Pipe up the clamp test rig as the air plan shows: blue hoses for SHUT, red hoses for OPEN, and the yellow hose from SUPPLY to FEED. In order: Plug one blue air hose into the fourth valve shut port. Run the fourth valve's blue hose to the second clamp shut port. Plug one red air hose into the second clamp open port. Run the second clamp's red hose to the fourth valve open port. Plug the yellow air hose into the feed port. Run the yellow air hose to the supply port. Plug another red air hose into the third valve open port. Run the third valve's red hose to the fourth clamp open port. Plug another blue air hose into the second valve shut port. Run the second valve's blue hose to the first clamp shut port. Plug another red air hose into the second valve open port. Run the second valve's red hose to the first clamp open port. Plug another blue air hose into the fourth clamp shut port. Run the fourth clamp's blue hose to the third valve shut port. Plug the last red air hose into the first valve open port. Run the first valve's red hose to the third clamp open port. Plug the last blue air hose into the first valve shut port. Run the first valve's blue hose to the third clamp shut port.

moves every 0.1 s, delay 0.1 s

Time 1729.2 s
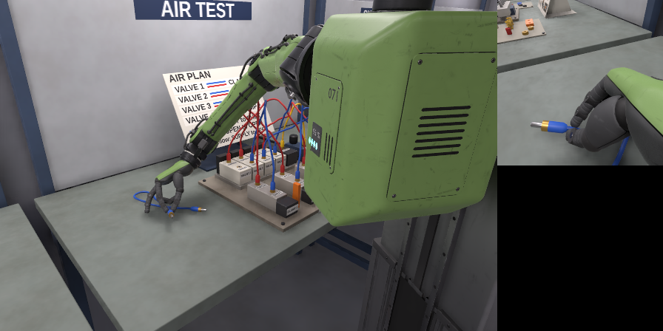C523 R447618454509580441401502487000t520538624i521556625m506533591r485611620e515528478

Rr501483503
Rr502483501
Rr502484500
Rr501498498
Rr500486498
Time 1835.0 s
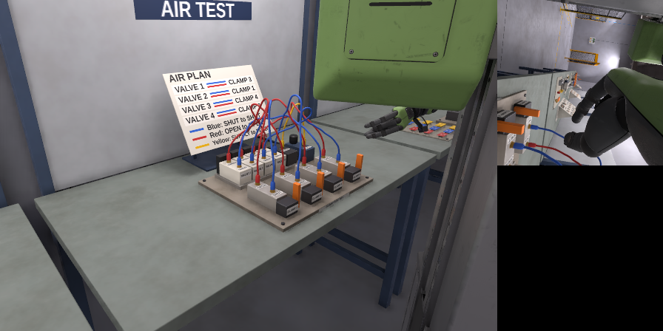C523 R590574487410543511480483403001t520532624i521563626m506533591r487585622e612507461

Rt500467500i499517502m500508511r501514499
Rt502469501i499517502m499509511r501512499
Rt502480500i500517500m499510510r500507500
Rt501487499i501516499m500511510r500505500
Rt499487497i500513499m500512509r500505500
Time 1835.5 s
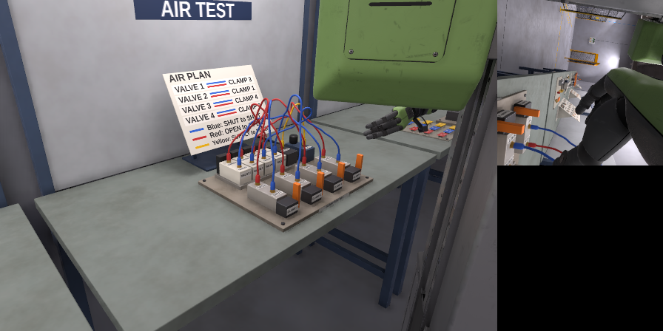C523 R590574487410543511480483403048t521500625i520582627m505544605r488600621e612507461

Rt499490498m500513508r500505500
Ri500505500m500513508
Ri500505500m500514507
Ri500506499m499515506
Ri500507498m499515505
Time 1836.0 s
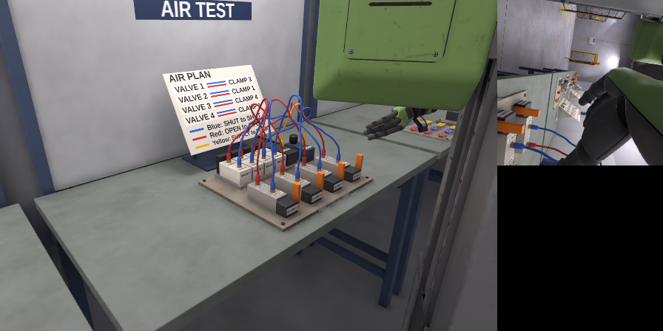C523 R590574487410543511480483403079t520487623i521599626m505564619r488607621e612507461

Rm499516504
Rm500516502
Rm500517501
Rm500517500
Rm500515500
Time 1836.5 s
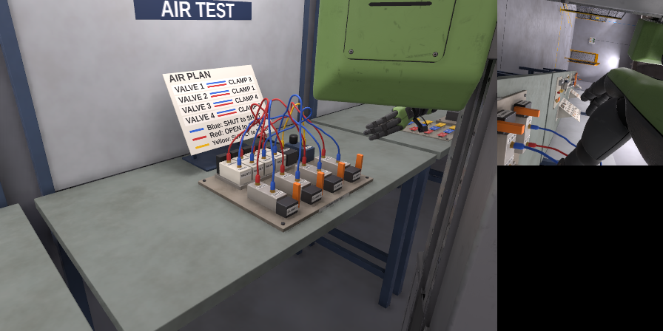C523 R590574487410543511480483403095t520487623i521605624m504590625r488607621e612507461

Rm500511500
hold
hold
hold
hold
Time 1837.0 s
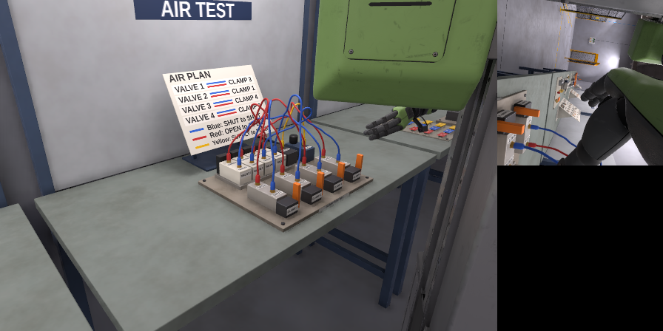C523 R590574487410543511480483403096t520487623i521606624m504606625r488607621e612507461

hold
hold
hold
hold
hold
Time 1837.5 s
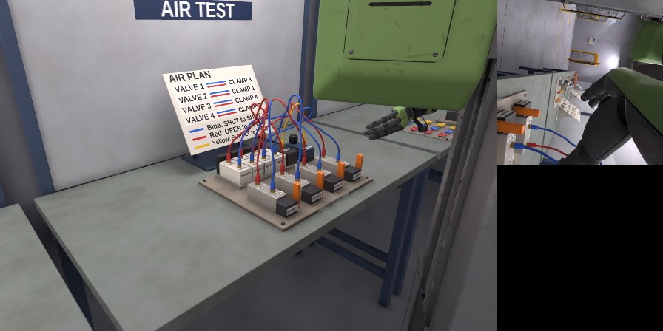C523 R590574487410543511480483403096t520487623i521606624m504606625r488607621e612507461

done
